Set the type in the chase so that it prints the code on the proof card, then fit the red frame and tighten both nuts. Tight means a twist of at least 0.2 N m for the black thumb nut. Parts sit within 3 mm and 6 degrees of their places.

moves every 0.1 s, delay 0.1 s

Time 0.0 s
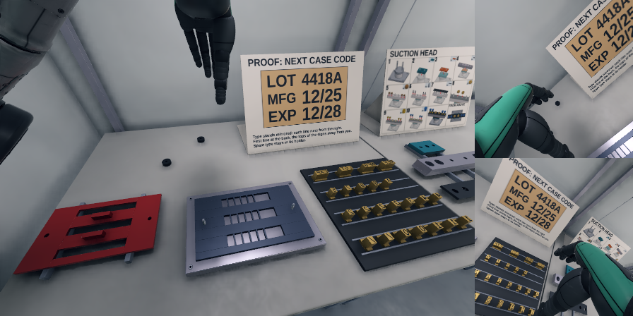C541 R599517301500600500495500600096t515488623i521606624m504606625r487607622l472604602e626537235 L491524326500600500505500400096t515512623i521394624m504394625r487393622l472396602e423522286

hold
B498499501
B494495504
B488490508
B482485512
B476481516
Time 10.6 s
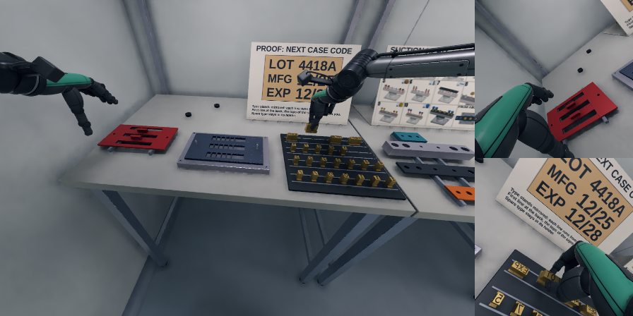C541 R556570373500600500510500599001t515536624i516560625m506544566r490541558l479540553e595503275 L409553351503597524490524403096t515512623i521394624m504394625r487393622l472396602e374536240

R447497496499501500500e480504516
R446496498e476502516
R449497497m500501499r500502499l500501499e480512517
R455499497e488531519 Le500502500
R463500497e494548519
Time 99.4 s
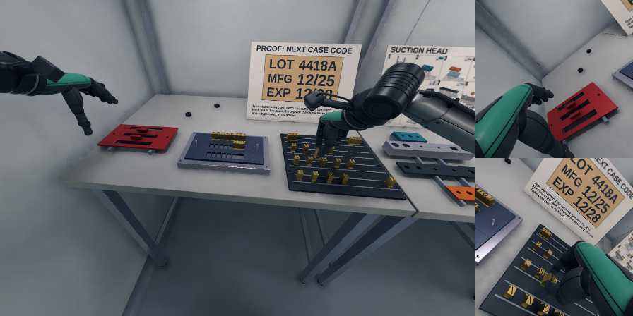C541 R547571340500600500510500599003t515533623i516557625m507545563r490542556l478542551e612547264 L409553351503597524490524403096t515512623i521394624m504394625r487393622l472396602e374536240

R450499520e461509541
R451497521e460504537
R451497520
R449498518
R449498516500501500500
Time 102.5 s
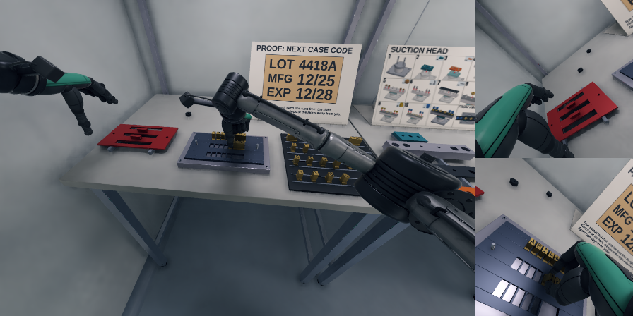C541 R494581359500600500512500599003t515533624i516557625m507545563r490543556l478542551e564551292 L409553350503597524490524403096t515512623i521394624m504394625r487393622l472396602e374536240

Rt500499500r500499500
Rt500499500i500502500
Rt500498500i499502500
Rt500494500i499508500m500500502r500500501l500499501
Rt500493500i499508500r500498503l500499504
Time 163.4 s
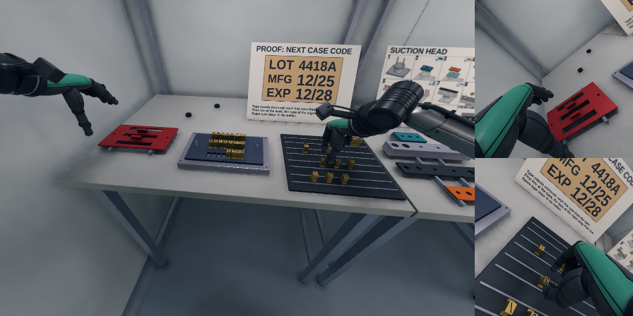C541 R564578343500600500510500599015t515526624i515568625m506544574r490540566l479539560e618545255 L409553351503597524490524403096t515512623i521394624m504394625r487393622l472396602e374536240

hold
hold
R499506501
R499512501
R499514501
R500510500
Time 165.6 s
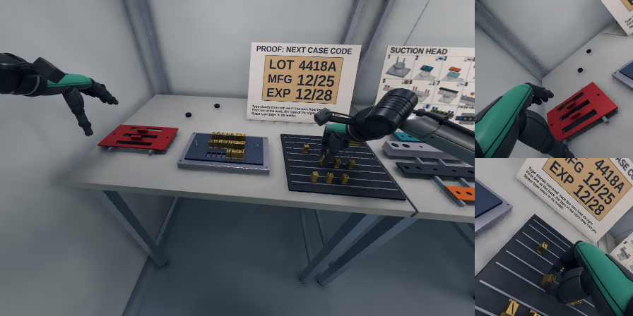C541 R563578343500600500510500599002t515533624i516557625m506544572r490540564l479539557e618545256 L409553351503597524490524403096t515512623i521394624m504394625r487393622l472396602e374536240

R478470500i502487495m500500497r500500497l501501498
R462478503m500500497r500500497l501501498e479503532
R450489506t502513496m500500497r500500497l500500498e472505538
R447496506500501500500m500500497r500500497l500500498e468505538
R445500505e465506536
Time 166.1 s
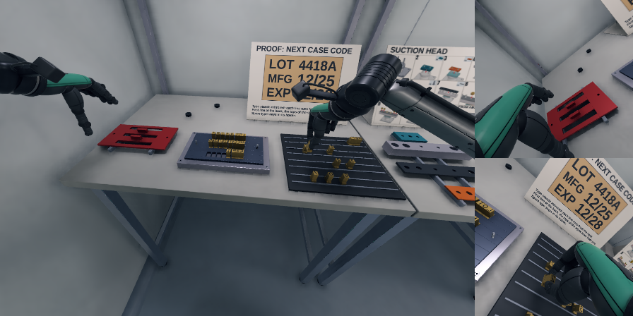C541 R545569344500600500511500599002t515533624i516557625m506544568r491540559l479540554e607546270 L409553350503597524490524403096t515512623i521394624m504394625r487393622l472396602e374536240

R443501504500501500500m500500497r500501498l500501498e461505535
R442500504e457503533
R442500503500501500500m500500497r499501498l500501498e456501529
R445501501
R447502500501501500500
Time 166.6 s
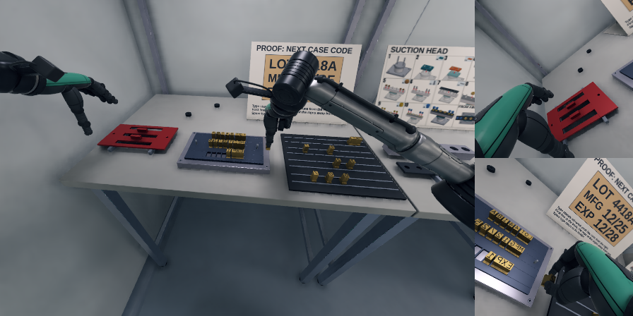C541 R516569346500600499512501599002t515533624i516557625m507544564r490541557l478541551e586548286 L409553351503597524490524403096t515512623i521394624m504394625r487393622l472396602e374536240

R448501501t502514496m500501499r500502499l500501499
R448499503501501500500
R453500504
R461505504e466495508
R477512503
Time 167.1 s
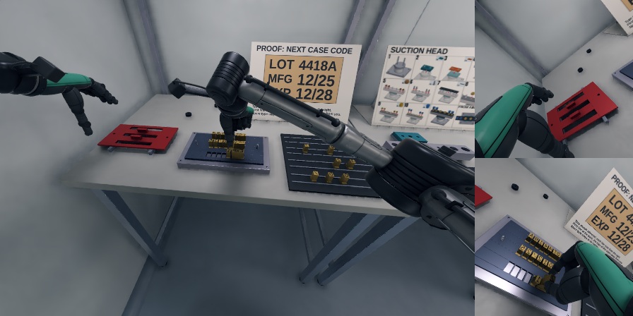C541 R491570348501600500514500599003t515534624i516557625m507545563r490543556l478542550e564547293 L409553350503597524490524403096t515512623i521394624m504394625r487393622l472396602e375536240

R491518501
R499517500
R501511500
hold
hold
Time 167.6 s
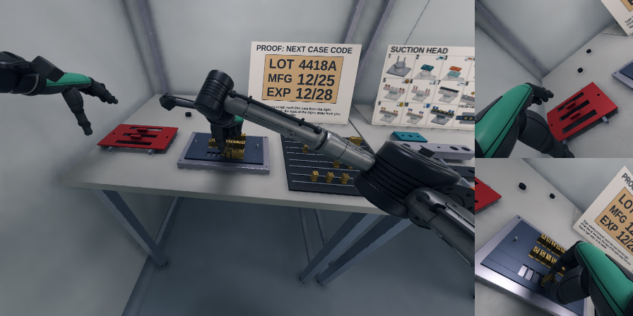C541 R489577348500600500513500599003t515534624i516557625m507545563r490543556l478542550e563549293 L409553350503597524490524403096t515512623i521394624m504394625r487393622l472396602e374536240

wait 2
R501501500
R501502501500499500500
R500505501
R500507500
R500507500
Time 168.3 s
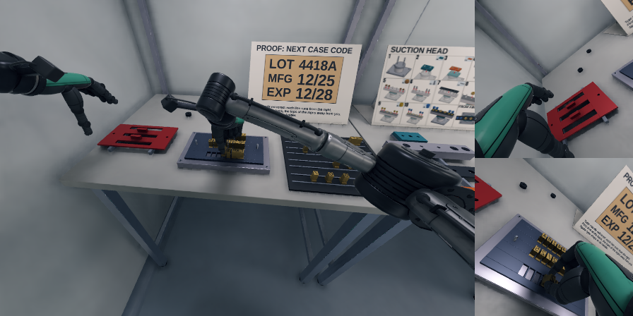C541 R489579349500600500513500599003t515534624i516557625m507545563r490543556l478542550e563550292 L409553350503597524490524403096t515512623i521394624m504394625r487393622l472396602e374536240

R500506500
hold
hold
hold
Rt501507498i501493498
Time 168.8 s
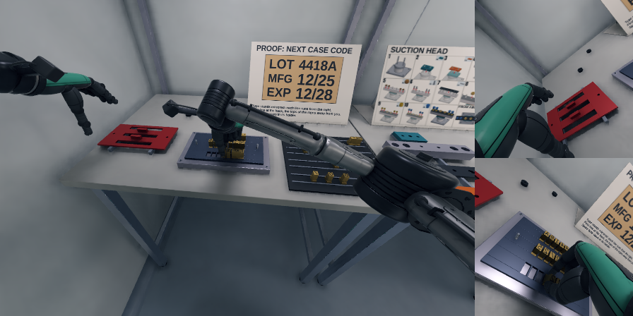C541 R489580349500600500513500599003t515533624i516558625m507545563r490543556l478542550e564551292 L409553350503597524490524403096t515512623i521394624m504394625r487393622l472396602e374536240

Rt500499500i500499500
Ri500501500
Rt500498500i500501500
Rt500498500i500502500
Rt500497500i499503500
Rt500494500i499509500m500498503r500500503l500498503
Rt500495500m500499503r500499504l500499503
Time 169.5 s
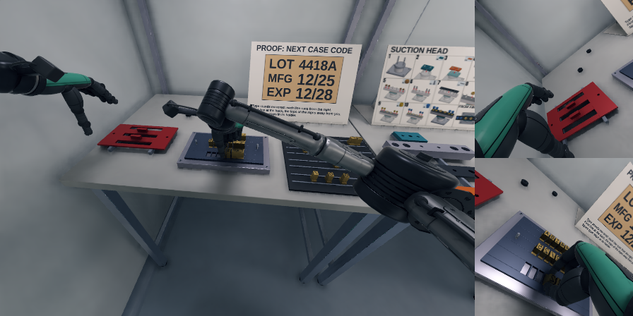C541 R489581349500600500513500599009t515529624i515561625m507545563r490543556l478542551e564551292 L409553350503597524490524403096t515512623i521394624m504394625r487393622l472396602e374536240

Rt500497500m500499507r500498507l501498506
Rl501499503
Rm500500503r500500504
Rm500500502r500500502l500500502
Rm500500502r500500502l500500503
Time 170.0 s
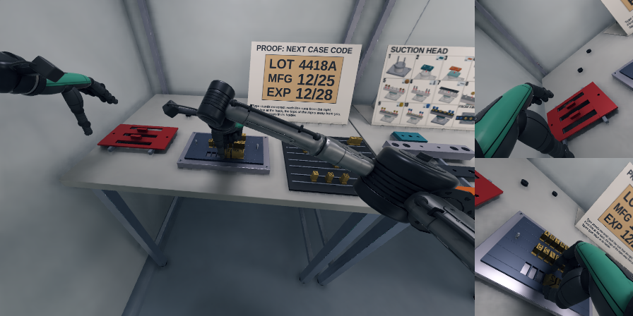C541 R489581349500600500513500599016t515525624i515569626m507544570r490541564l479540556e564551292 L409553350503597524490524403096t515512623i521394624m504394625r487393622l472396602e374536240

R501499500l500500502
R501495500m499500502r500500502l500500502
R500489500m499500502
R503483499m500500502
R511478497m500500502
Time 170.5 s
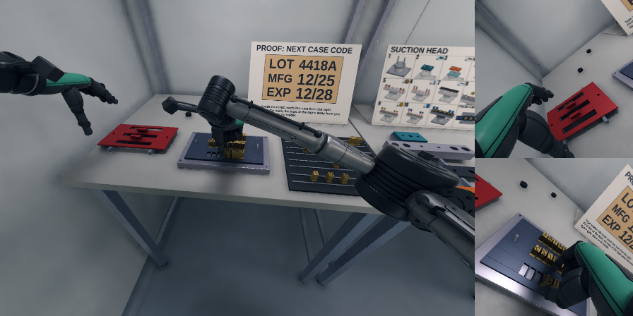C541 R489577348500600500513500599016t515525624i515569626m506543573r490541566l478539559e564549292 L409553350503597524490524403096t515512623i521394624m504394625r487393622l472396602e374536240

R524482492
R537491486e536499492
R547500483499499500500e546503486
R551504483e549504481
R552505483
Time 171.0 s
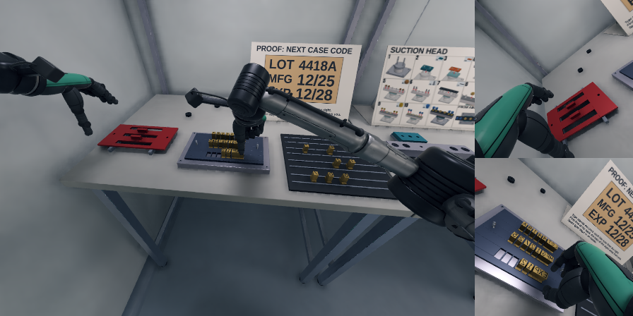C541 R508573342500600501512499599015t515525624i515569626m506543574r490541566l478540559e582550287 L409553351503597524490524403096t515512623i521394624m504394625r487393622l472396602e374536240

R552504481
R554504480
R556504481499499500500
R556504483
R553504484e543487457
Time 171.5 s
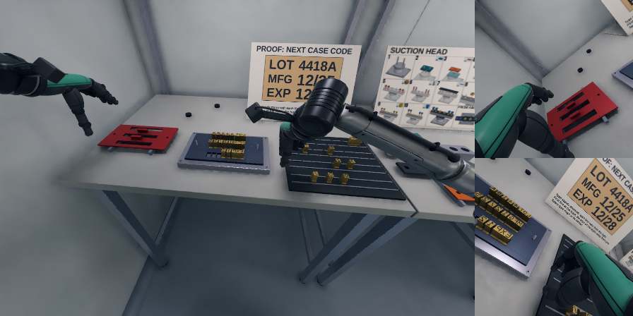C541 R535575333500600500511500599015t515525624i515569626m506543574r490541566l478540559e606550270 L409553351503597524490524403096t515512623i521394624m504394625r487393622l472396602e374536240

R545504486500499499500
R535504490
R524504493
R514506495
R506505498
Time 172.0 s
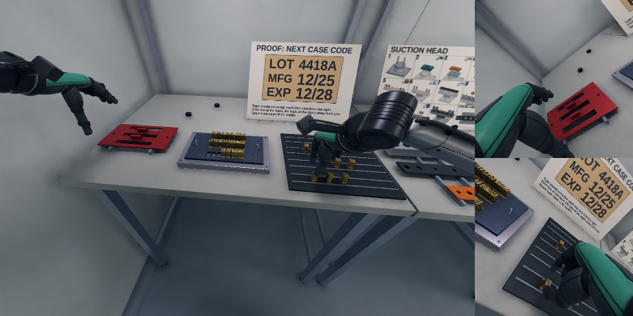C541 R552577328500600501510499599015t515525624i515569626m506543574r490541566l478540559e619544255 L409553350503597524490524403096t515512623i521394624m504394625r487393622l472396602e374536240

R502503499
hold
hold
hold
R500506501
R501511501500499500500
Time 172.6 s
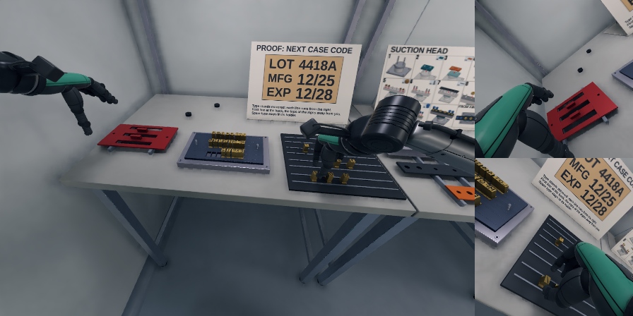C541 R552579328500600500510500599015t515525624i515569626m506543574r490541566l478540559e619545254 L409553350503597524490524403096t515512623i521394624m504394625r487393622l472396602e374536240

R501513501
R501510500
R500507500
hold
hold
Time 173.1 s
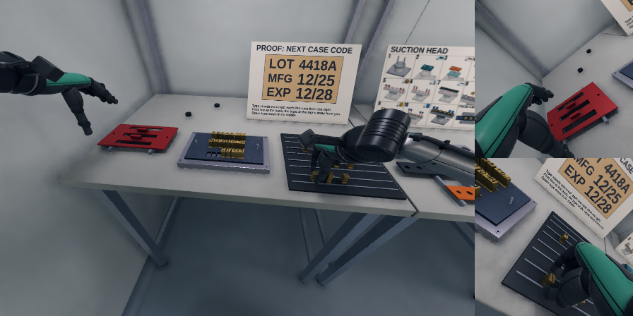C541 R553584328500600500509500600015t515525624i515569626m506543574r490541566l478540559e619545253 L409553350503597524490524403096t515512623i521394624m504394625r487393622l472396602e374536240

hold
Rt500504500i500494500
hold
Rt500504500i500494500
Rt500504500i501494500
Ri501494500
Rt500503500i501494500
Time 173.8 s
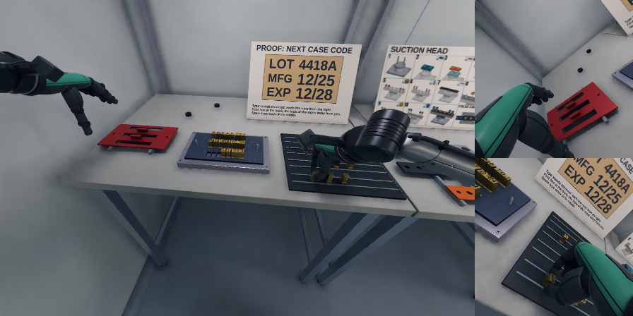C541 R553584328500600500509500600006t515531624i516561626m506543574r490541566l478540559e619545253 L409553350503597524490524403096t515512623i521394624m504394625r487393622l472396602e374536240

Rt500504500i501494500
Rt500501500i500496499
Rt500507498i501492497m500500498r500500498l501500499
Rt501512496i502487495m500500497r500500497l501500497
R500496500t501515495i502486494m500500497
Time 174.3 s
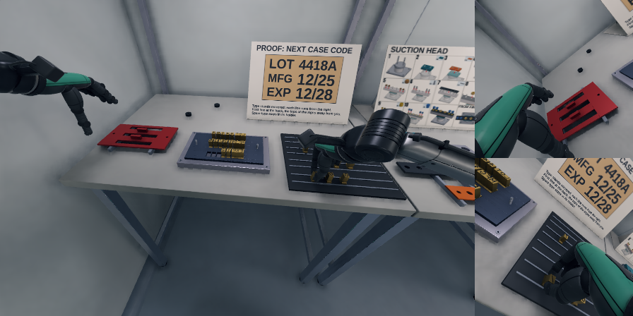C541 R553584328500600500509500600003t515532624i516557626m506543573r490541565l479540559e619545253 L409553350503597524490524403096t515512623i521394624m504394625r487393622l472396602e374536240

R500490500t501516495i502485494m500500497r500500497l501500497
R499481500m500500497r500500497
R496473500m500500497l500500498
R486471503t502515496m500500497r500500497l500500498
R472475508499501500500
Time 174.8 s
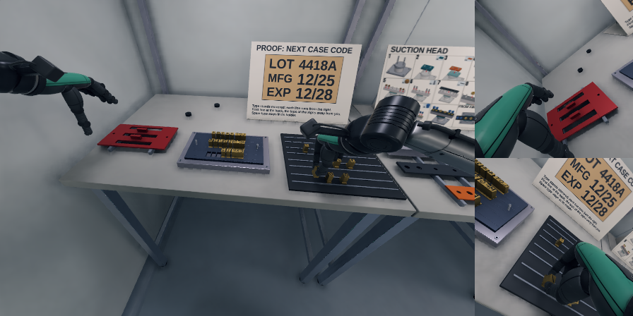C541 R551575329500600501509499600002t514533624i516556625m506544569r490541561l479540555e617545257 L409553350503597524490524403096t515512623i521394624m504394625r487393622l472396602e374536240

R458484512m500500497r500500497l500501498e469507543
R451494514500501500500e463507544
R448499515m500500497r500501498l500501498e460507541
R448500514e456506538
R449497514500501500500e455502534
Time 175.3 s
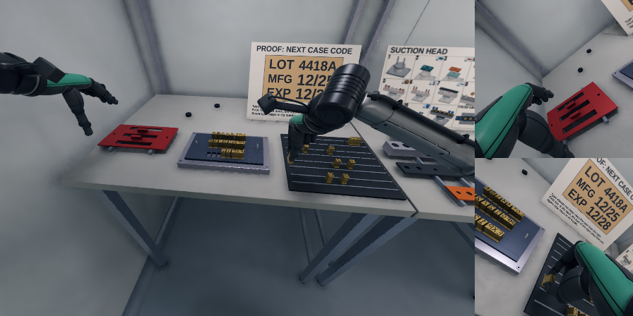C541 R529570335500600500511500599002t515533624i516556625m506544565r490541558l479541552e598548278 L409553350503597524490524403096t515512623i521394624m504394625r487393622l472396602e374536240

R451497514m500501498r499501499l500501499e456499529
R452498515501501500500
R452498516
R451499516501501500500t503515495i503486495r500501499
R450499515
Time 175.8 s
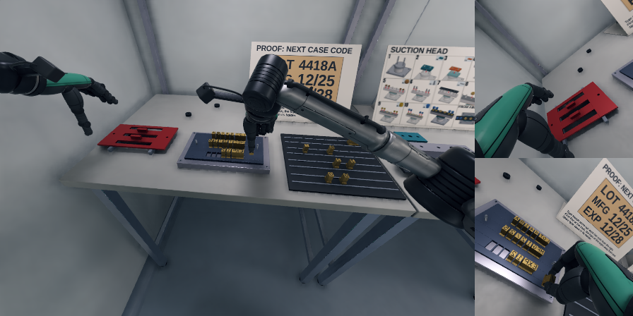C541 R504569343501600500512500599003t515533624i516556625m506545563r490542556l478542551e575547291 L409553350503597524490524403096t515512623i521394624m504394625r487393622l472396602e374536240

R453501514
R460503512e463493507
R474508508
R488515504
R498518501
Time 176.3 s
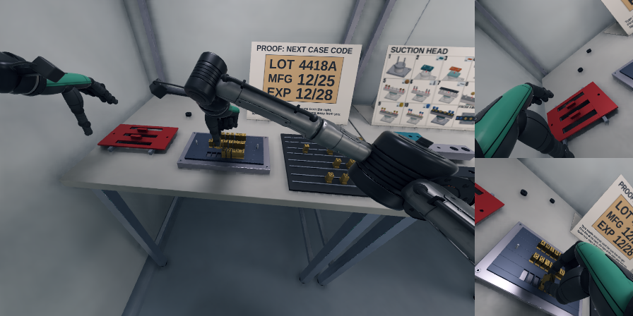C541 R484572349501600500513500599002t515533624i518557626m506545563r490543556l478542551e558546294 L409553350503597524490524403096t515512623i521394624m504394625r487393622l472396602e375536240

R502514500
R502507500
hold
hold
R500500499
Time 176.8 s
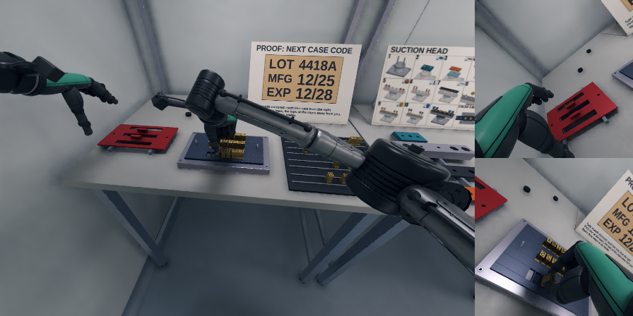C541 R484577349500600500513500599002t515533624i518557626m506545563r490543556l478542551e559548293 L409553350503597524490524403096t515512623i521394624m504394625r487393622l472396602e374536240

hold
R501500500500502501500
R501501501500505500500
R501504501500505500500
R501507500
R502508500
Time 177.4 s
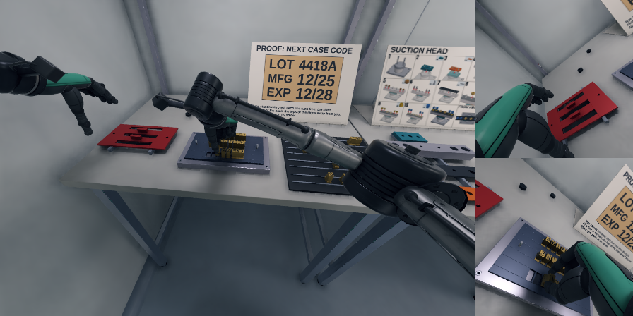C541 R485578349500600500518500598002t515533624i518557626m506545563r490543556l478542551e558549293 L409553350503597524490524403096t515512623i521394624m504394625r487393622l472396602e375536240

R501508500t504514495i501485494
R500505500
hold
hold
R500500499
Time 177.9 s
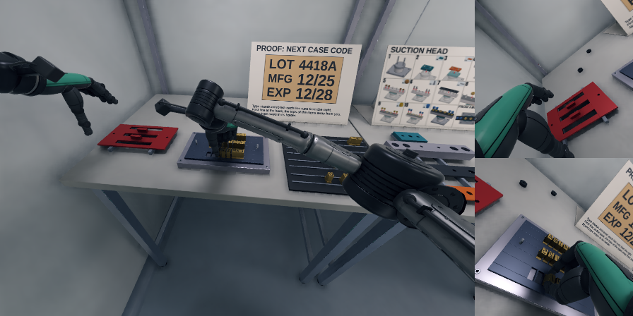C541 R485581349500600500518500598003t516533624i517557626m506545563r490543556l478542551e559550293 L409553350503597524490524403096t515512623i521394624m504394625r487393622l472396602e374536240

hold
Rt502507498i501493498
Rt499500500i500499500
Rt500499500i500501500
Rt500499500i500501500
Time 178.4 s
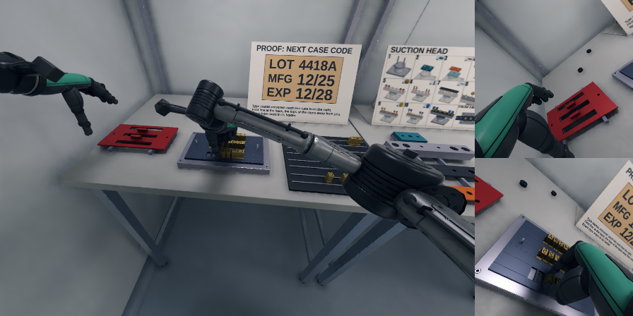C541 R485581349500600500518500598005t516531624i516558626m506545563r490543556l478542551e559550293 L409553350503597524490524403096t515512623i521394624m504394625r487393622l472396602e374536240

Rt501498500i500502500
Rt501497500i500503500
Rt500492500i499511499m500499504r500500503l500499503
Rt499494500i499509499r500499504
Rt499498500m500499508r500498507l501498506
Rm500499507l500499503
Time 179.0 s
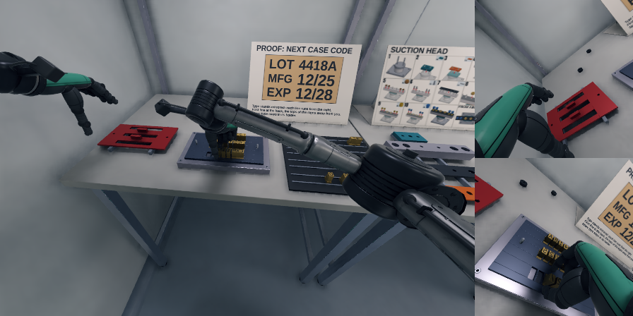C541 R485581349500600500518500598017t516524624i516568625m506544567r490541560l478540554e559550293 L409553350503597524490524403096t515512623i521394624m504394625r487393622l472396602e374536240

Rm500500506r500501503l500500503
Rm500500502r500500502l500500502
R500495499m500501502r500500502
R501489499
R504482499r500499501l501500501
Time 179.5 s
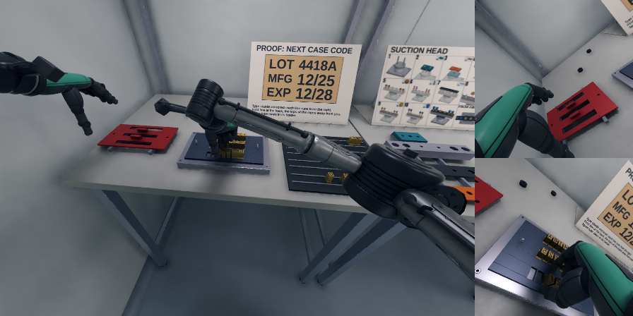C541 R485579349500600500518500598016t516526624i516569625m506544574r490541565l478540558e559549293 L409553350503597524490524403096t515512623i521394624m504394625r487393622l472396602e374536240

R511478499r500499501
R525481498e522492499
R541490496500499500500l500499501e538498495
R553500495e549504489
R556504495499498500500e550506484
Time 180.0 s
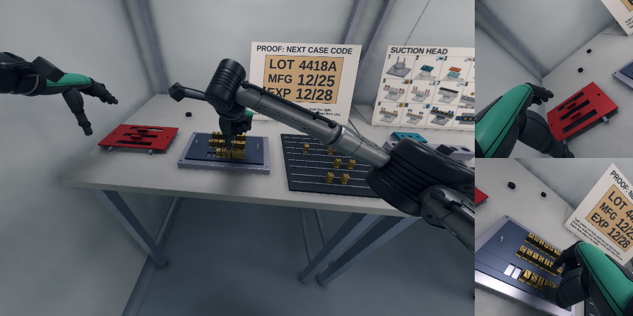C541 R500573347500600501517499599016t516526624i516569625m506544574r490540566l479539559e572548291 L409553350503597524490524403096t515512623i521394624m504394625r487393622l472396602e374536240

R555502495e548504481
R554501495499498500500e546502479
R554501494e545501476
R554501494500498500500e544499472
R555502493e542497468
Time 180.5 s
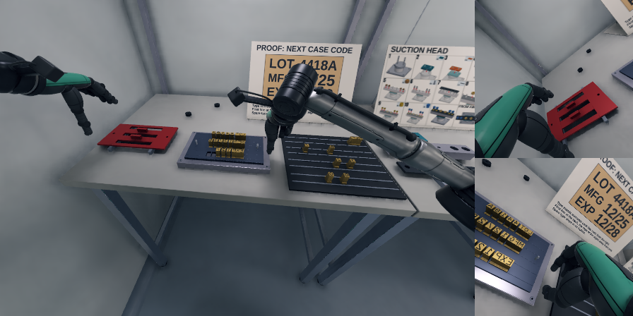C542 R528573345500600500514500599016t516526624i516569625m506544574r490540566l479539560e597549279 L409553350503597524490524403096t515512623i521394624m504394625r487393622l472396602e374536240

R556503494500498499500e540495465
R556503495e537492463
R556503496499499500500
R554502497499499500500
R552501498500498500500
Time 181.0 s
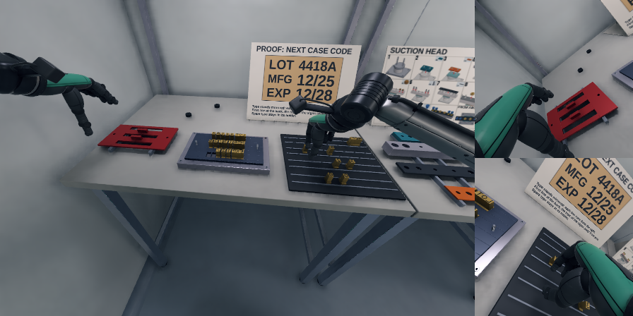C541 R556575343500600500511500599016t516526624i516569625m506544574r490540566l479539560e615545261 L409553351503597524490524403096t515512623i521394624m504394625r487393622l472396602e374536240

R545501498
R537503498
R526506498
R516507499
R507507500
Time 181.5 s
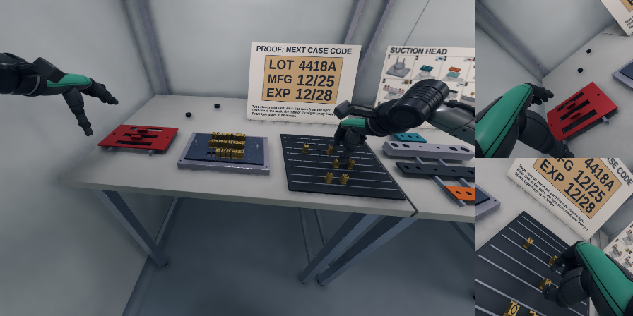C541 R573578342500600500510500599016t516526624i516569625m506544574r490540566l479539560e621541249 L409553351503597524490524403096t515512623i521394624m504394625r487393622l472396602e374536240

hold
hold
hold
R501505499
R502510499
R502513499
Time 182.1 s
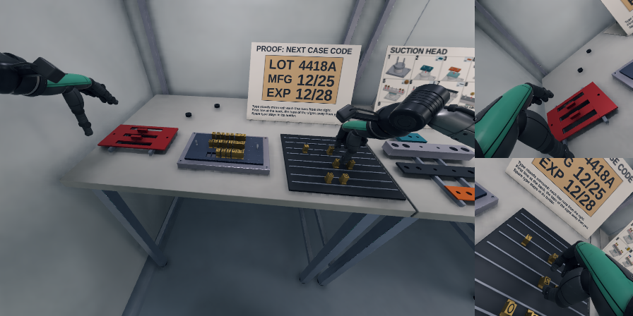C541 R574580342500600500510500599016t516526624i516569625m506544574r490540566l479539560e622542248 L409553351503597524490524403096t515512623i521394624m504394625r487393622l472396602e374536240

R500510499
R500506499
hold
hold
hold
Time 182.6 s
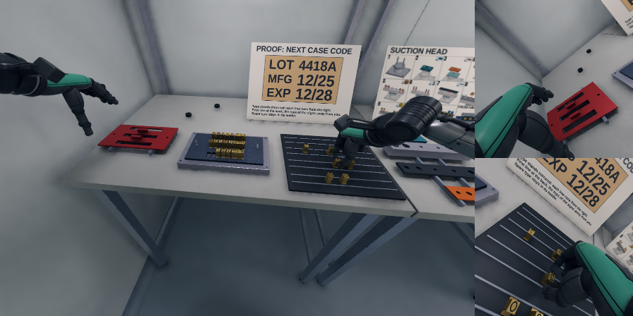C541 R574583342500600500510500599016t516526624i516569625m506544574r490540566l479539560e622542248 L409553351503597524490524403096t515512623i521394624m504394625r487393622l472396602e374536240

Rt499505500i499496500
hold
hold
Rt500504500i500496500
Rt500504500i500496500
Rt500504500i500496500
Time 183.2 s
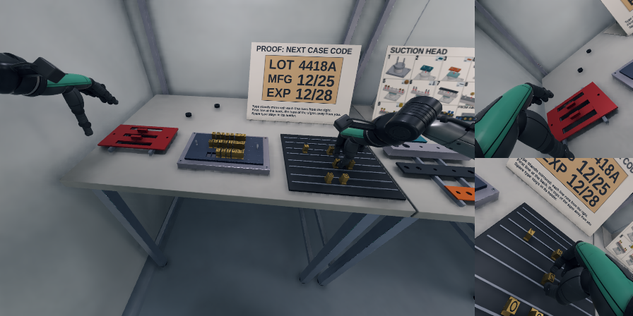C541 R574583342500600500510500599006t515532624i515563625m506544574r490540566l479539560e622542248 L409553351503597524490524403096t515512623i521394624m504394625r487393622l472396602e374536240

Rt500504500i500495500
Rt500504500
Rt500501500i500499500
Rt501506498i501494498m500500499r500500499l500500499
Rt501511496i502489496m500500497r500500497l501500497
Rt501514495i502486495
